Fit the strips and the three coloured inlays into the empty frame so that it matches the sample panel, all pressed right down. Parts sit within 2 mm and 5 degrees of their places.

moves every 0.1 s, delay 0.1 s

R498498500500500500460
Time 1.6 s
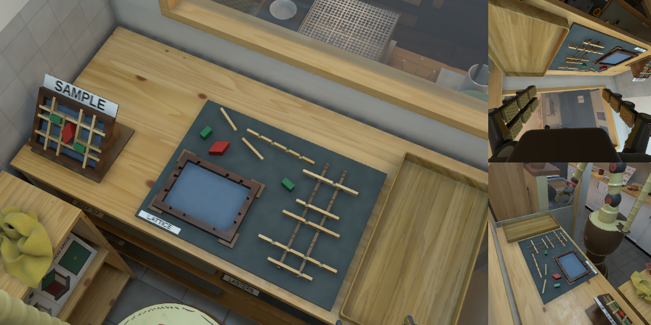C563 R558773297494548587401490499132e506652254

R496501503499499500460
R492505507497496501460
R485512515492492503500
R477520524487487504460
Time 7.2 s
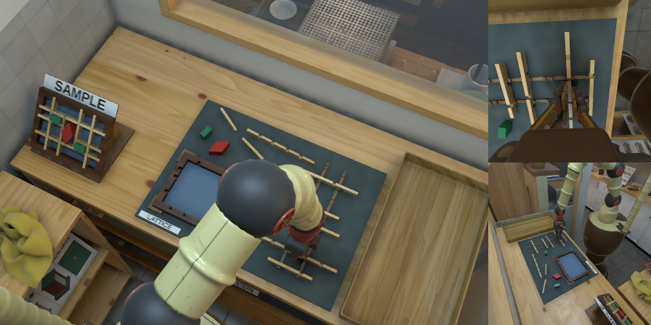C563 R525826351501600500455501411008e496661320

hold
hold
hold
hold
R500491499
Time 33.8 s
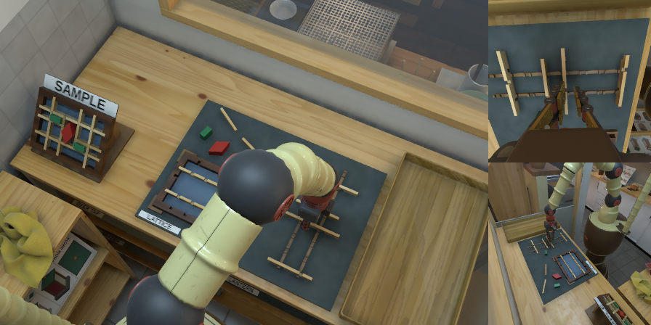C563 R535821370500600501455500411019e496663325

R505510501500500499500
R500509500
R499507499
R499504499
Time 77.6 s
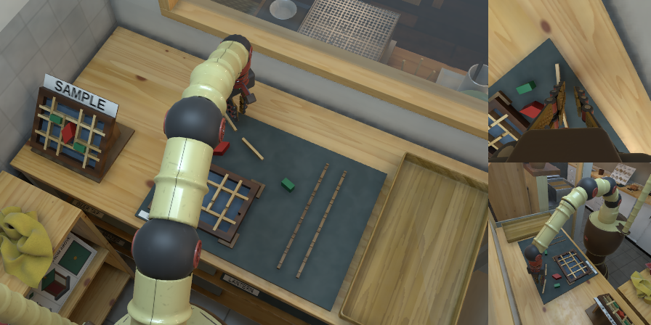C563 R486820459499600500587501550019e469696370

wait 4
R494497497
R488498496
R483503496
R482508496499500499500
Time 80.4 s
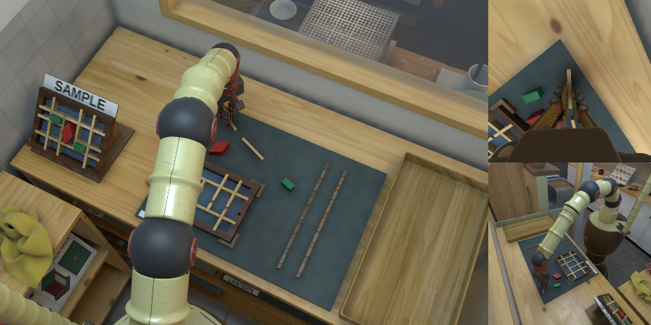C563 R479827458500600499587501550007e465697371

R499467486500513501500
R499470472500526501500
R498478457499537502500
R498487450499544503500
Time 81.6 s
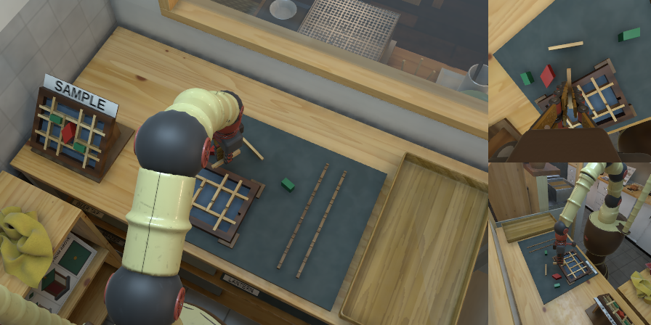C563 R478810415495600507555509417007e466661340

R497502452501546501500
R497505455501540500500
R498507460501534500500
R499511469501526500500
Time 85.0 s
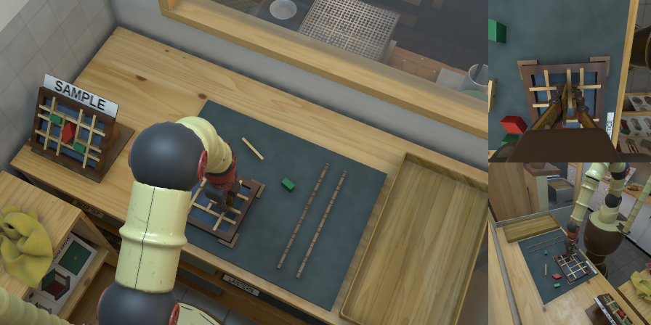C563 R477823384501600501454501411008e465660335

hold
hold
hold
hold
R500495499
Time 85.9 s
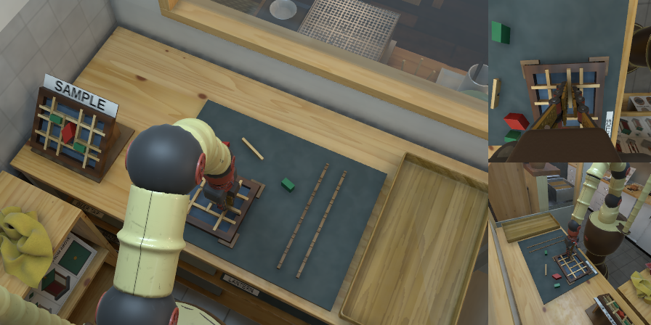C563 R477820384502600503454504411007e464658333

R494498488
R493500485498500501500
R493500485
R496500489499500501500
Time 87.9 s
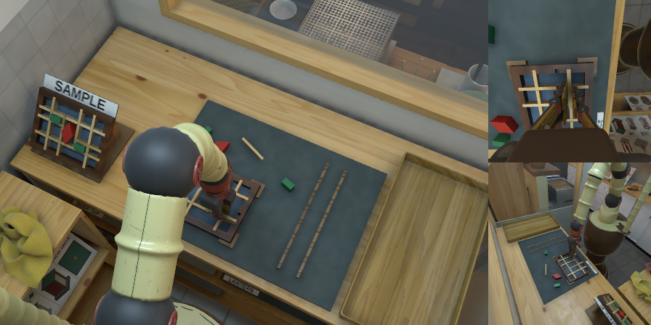C563 R474822378500600501454501411007e464658332

hold
hold
hold
R500496498
R500494499
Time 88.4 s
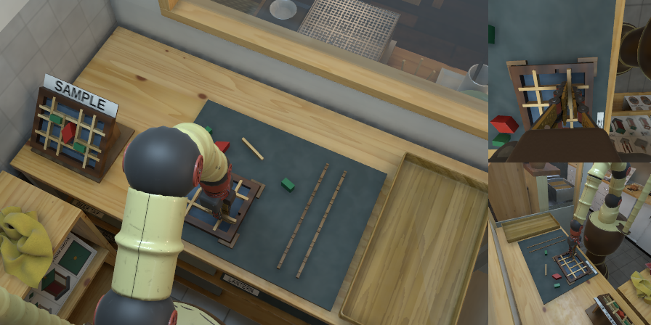C563 R474822378500600501454501411007e464658332

R504494505497500502500
R508495511493500505500
R509497514492500506500
R507499512494499504500
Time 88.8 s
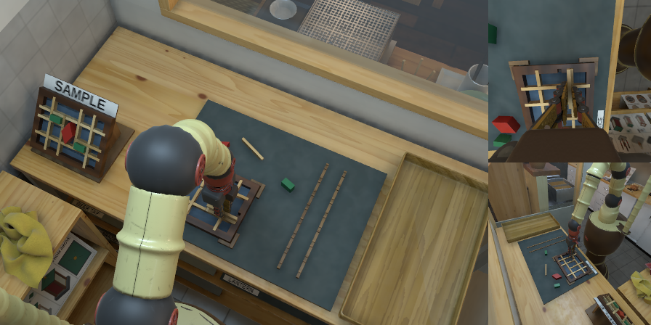C563 R475820379498600498454497411007e466659334

R504499505497499502500
hold
hold
hold
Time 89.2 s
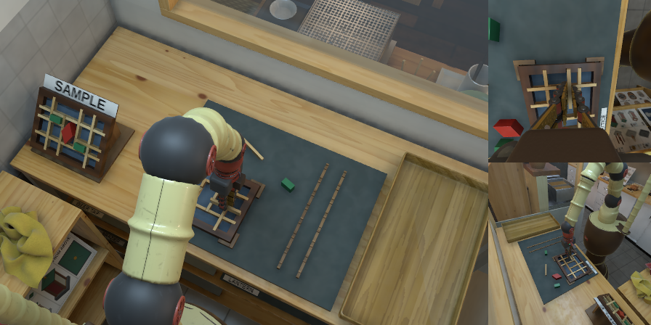C563 R477820384493599490455488411007e468661338

R500499500
hold
hold
hold
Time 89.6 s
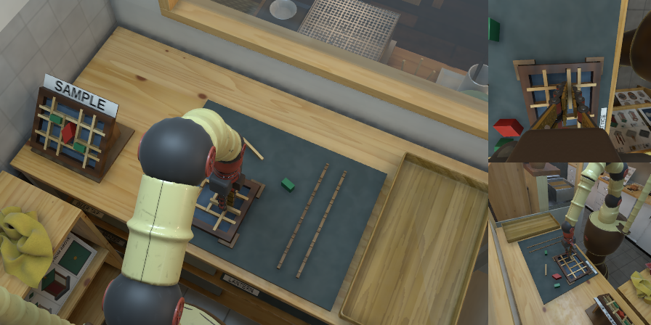C563 R477820384493599490455488411007e468662338

hold
R500499499500501500500
R500501500
R499503502500501500500
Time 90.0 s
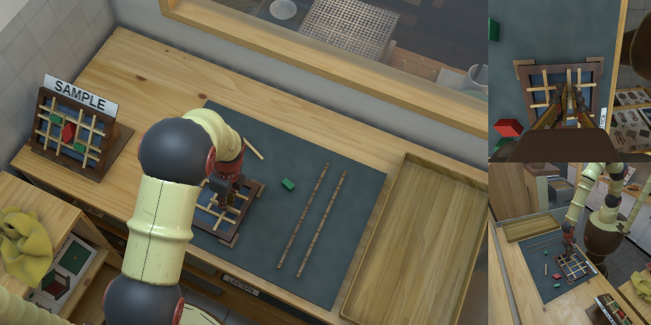C563 R477820384493599490455488412007e468662338

R499503501
R500502500
R501501499502500499500
R501500499503500498500
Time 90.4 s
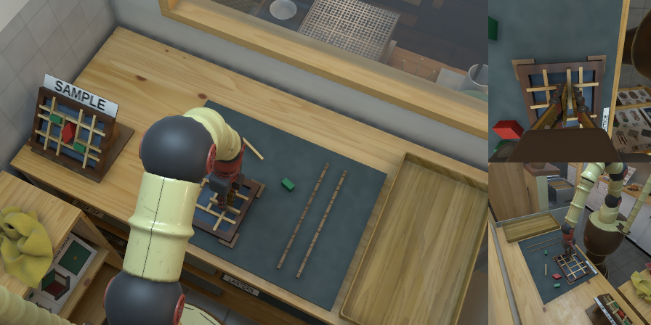C563 R477822385493599490454488412007e468663339

R500500499505500496500
R499501498507500495500
R498502498506500496500
R498503498504500498500
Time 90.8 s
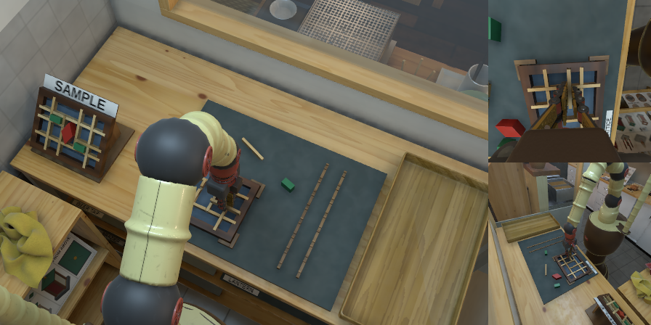C563 R477823385498600496454496411007e466662337

R500502498
R501501497
R501501498
R501501499
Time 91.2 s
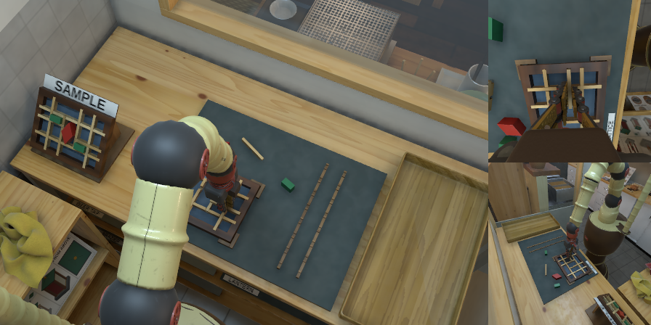C563 R477824385500600500454500411007e466662337

R500500499
R499500500
R499500499
hold
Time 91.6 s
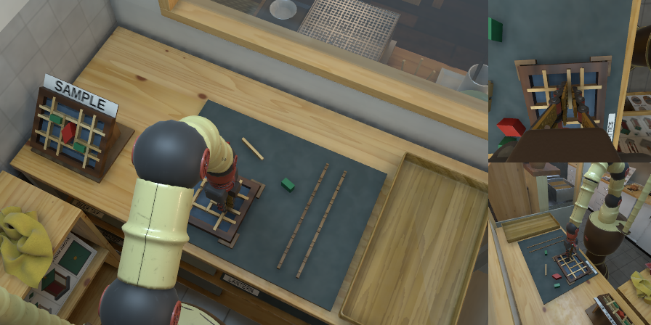C563 R477824385500600500454500411007e466662337

hold
R500499498
R500498498500500500515
R500498498500500500508
hold
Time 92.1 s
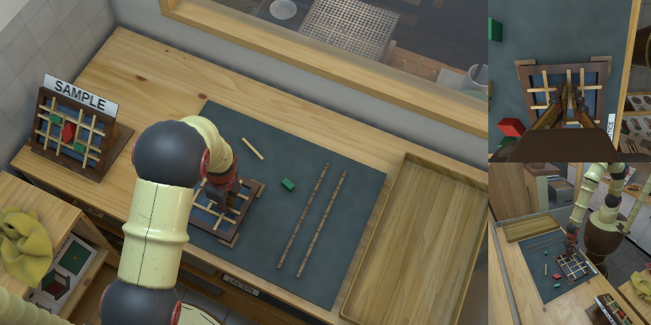C563 R477824384500600500454500411007e466662337

hold
hold
hold
R500498499
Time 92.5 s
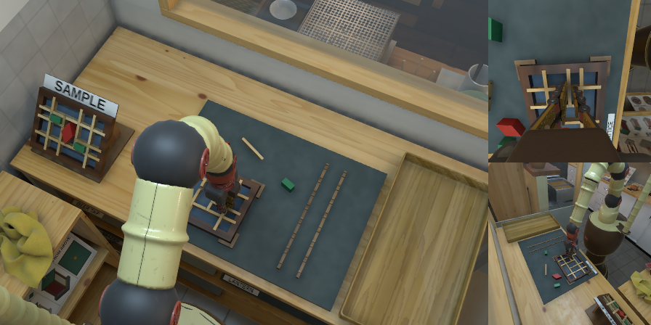C563 R477824384500600500454500411015e466662337

R501496499
R501493499
R499493496
R496495492
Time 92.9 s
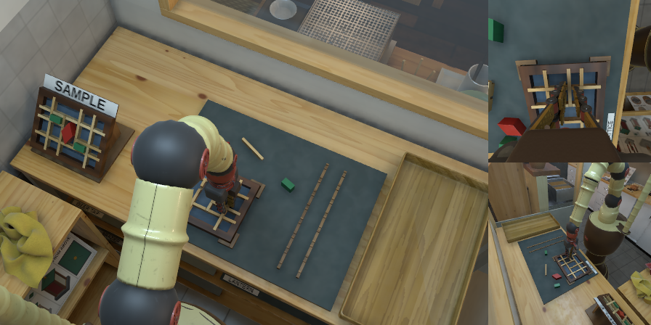C563 R477823384500600500454500411016e465661336

R496499491
R497502493
R499505496
R499506498
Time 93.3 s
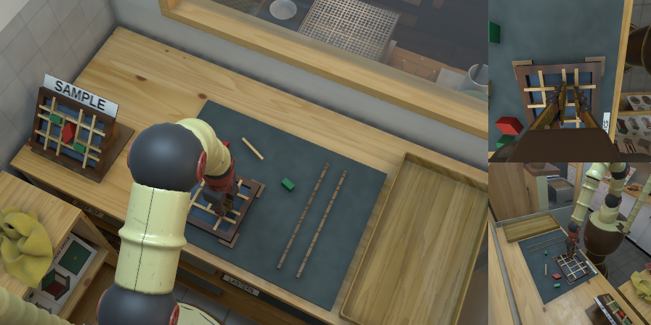C563 R476823382500600500454500411016e465660335

R500503499
hold
hold
R500493499501500500504
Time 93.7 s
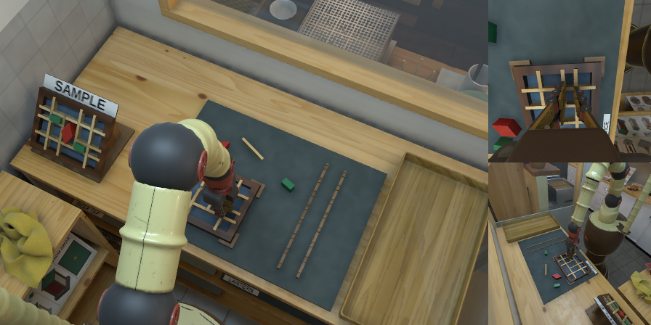C563 R476824381500600500454500411016e465661336

R501484502501501500500
R508475517500505500500
R516474533500509500500
R523481550500513500500
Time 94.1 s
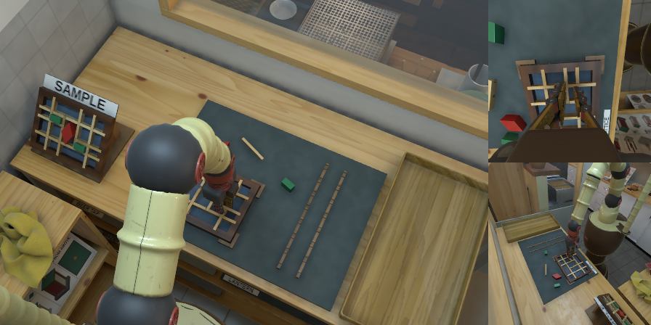C563 R477819384500600500451500413018e465658333

R526491558500516500500
R526498560500517500500
R524501556500516500500
R520503546501512500500
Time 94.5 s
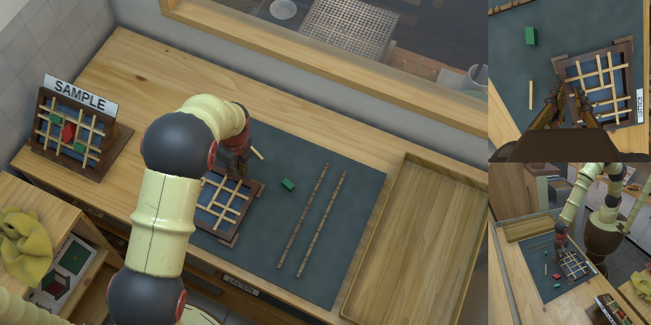C563 R486815408500600500434499425020e469664343

R516506535502509499500
R510509520502506499500
R505510510
R501507502501501500500
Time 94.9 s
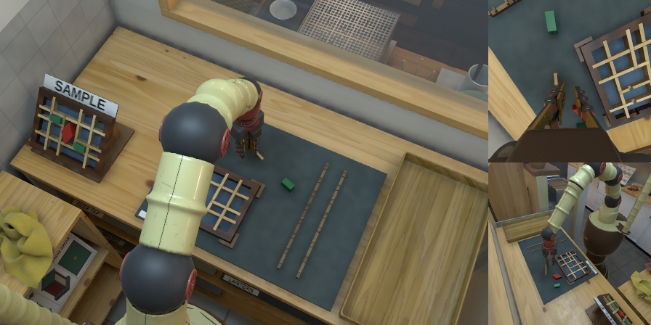C563 R493818425500600500423500436020e472674352

R500502499
R500500498
hold
hold
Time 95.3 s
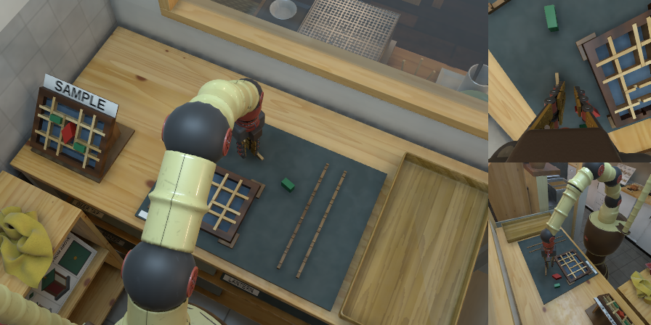C563 R493820425500600500423500437019e473675353

R500498499
hold
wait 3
R504498504
R507498509
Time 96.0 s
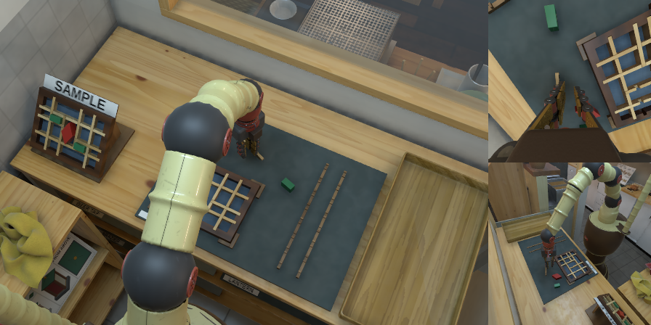C563 R493820426500600500423500436019e473676354

R510502514
R511507514
R507510509
R503510502
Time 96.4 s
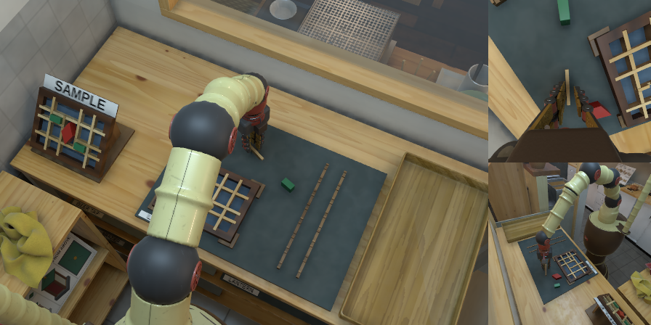C563 R497823432500600500423500436020e475680357

R500508499
R500506498
R500502499
R500500499
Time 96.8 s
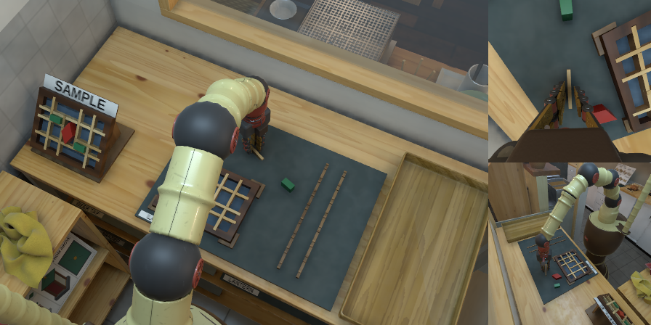C563 R497827432500600500423500436020e476683359

hold
R500498498500500500481
hold
hold
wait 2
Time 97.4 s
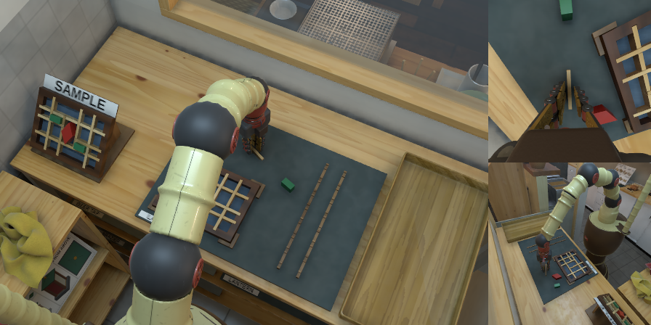C563 R497827432500600500423500436018e476684359

hold
hold
hold
hold
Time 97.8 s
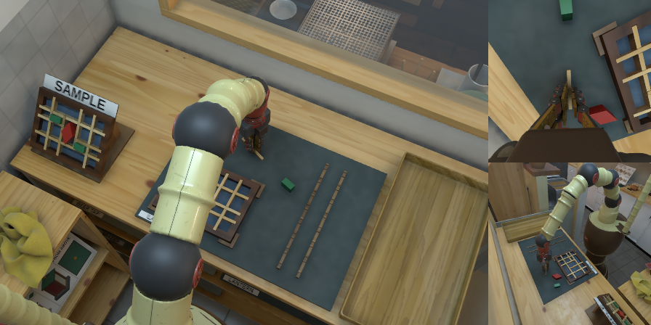C563 R497827432500600500423500436008e476684359

hold
R500489499
R499480498
R492469495500498500500
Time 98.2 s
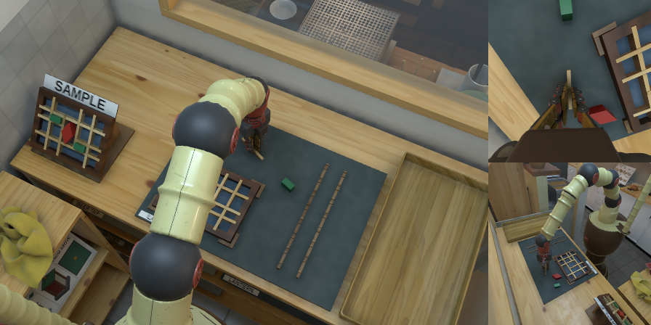C563 R497826432500600500423500436007e475683359

R481466488499495501500
R463471480498491502500
R448483471497487503500
R440492467496485503500
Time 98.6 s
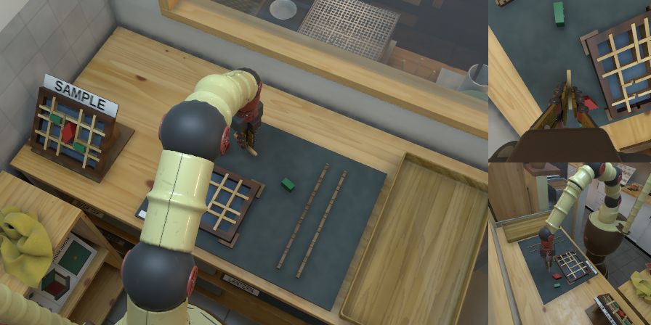C563 R489814428499600500427499431007e470672352

R439497466495484503500
R442502467495485503500
R447505470496487503500
R457509475497490503500
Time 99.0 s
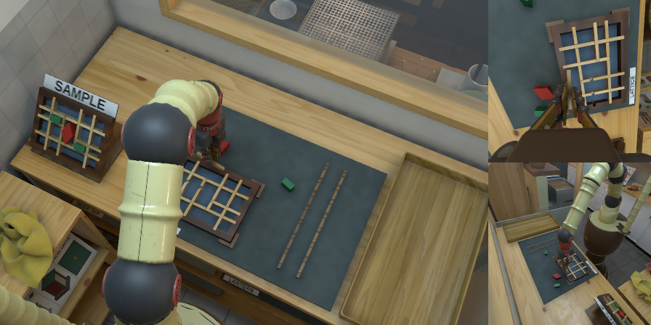C563 R464812413497600493444493417007e458665347

R468513482497493502500
R483515489498496502500
R494513495
R499507498
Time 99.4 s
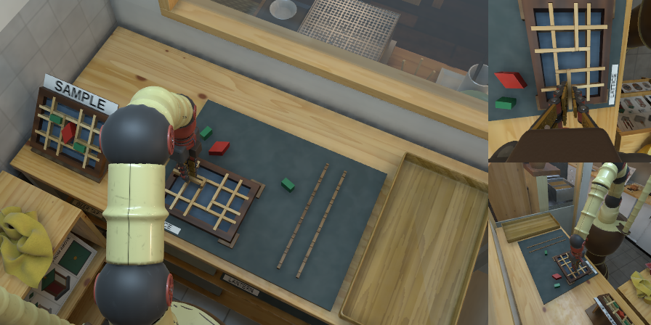C563 R451818405496599489454488412007e452666347

R500502499
hold
hold
hold
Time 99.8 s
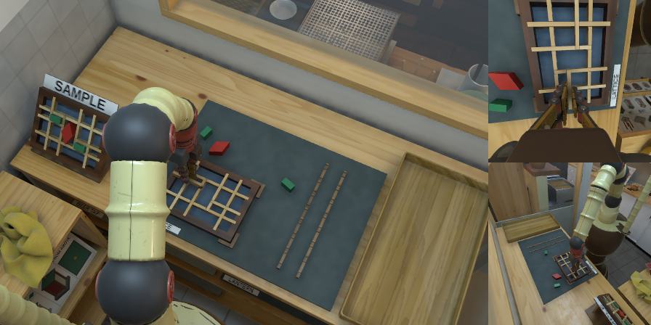C563 R450820405495599489454488412007e452668348

hold
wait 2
R500499499
R500502499
R500503499499500500500
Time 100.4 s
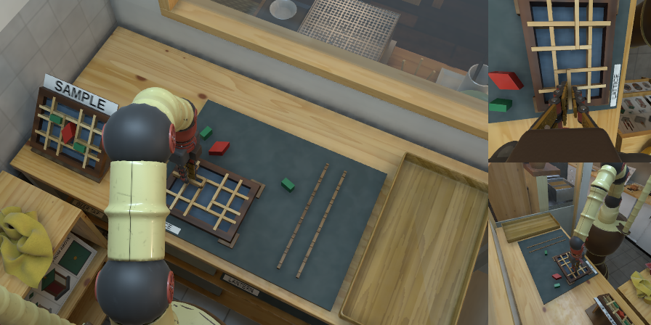C563 R450821405495599489454488412007e452668348

R500502499
R500501499501500500500
R500500499503500499500
R500500499506500498500
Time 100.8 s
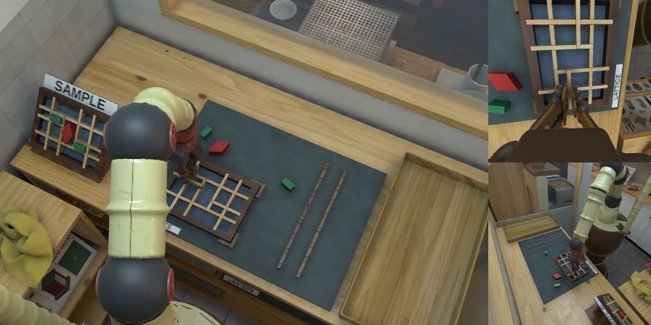C563 R450822406495599489454488412007e452669349

R500500498507500497500
R500501497507500497500
R500503497505500498500
R499503498
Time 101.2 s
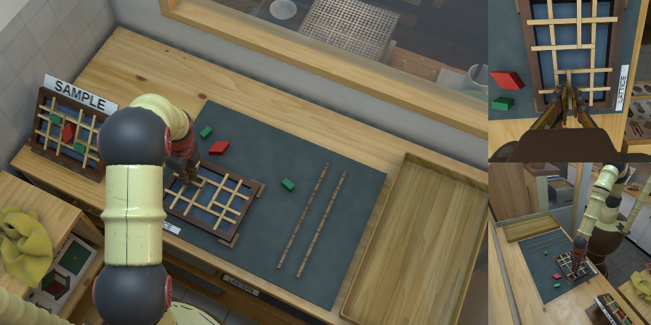C563 R450823405499600499454498411007e451667346

hold
R499500499
R500499499
hold
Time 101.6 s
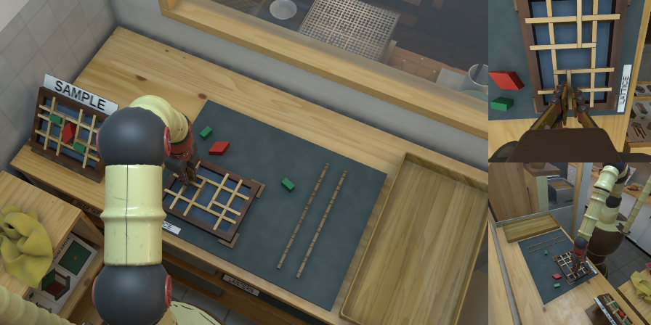C563 R450824405499600499454499411007e450667346

R501499499
hold
hold
R500499498
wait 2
R500498498
R500497499500500500514
R501497499500500500508
hold
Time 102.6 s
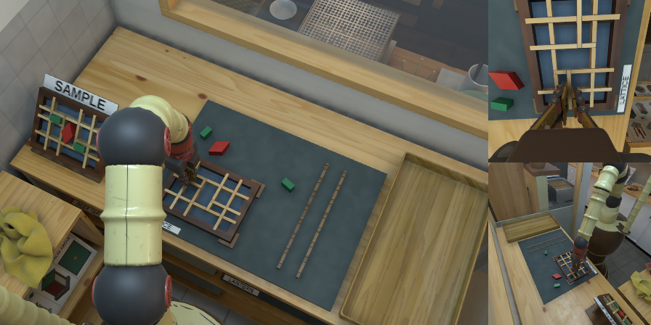C563 R450824405499600499454499411007e450667346

hold
hold
hold
hold
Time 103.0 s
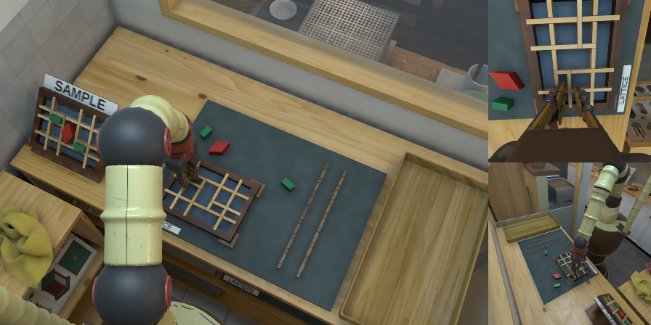C563 R450824405499600499454499411020e450667346

hold
hold
R499495499
R498493498501500499500
R497492495
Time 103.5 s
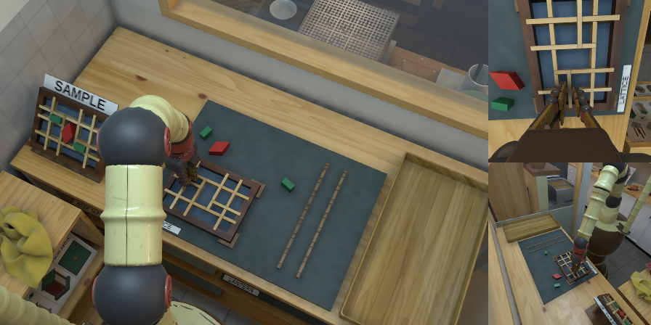C563 R450824405499600499454499411016e450667346

R497495492
R497498493
R497502493
R498505495
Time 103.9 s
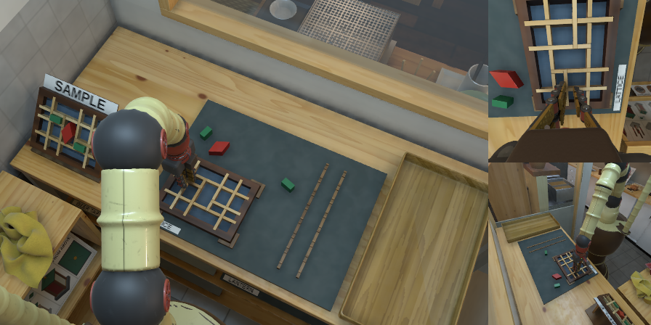C563 R449822403500600500454500411016e449665344

R499506498
R500503499
hold
hold
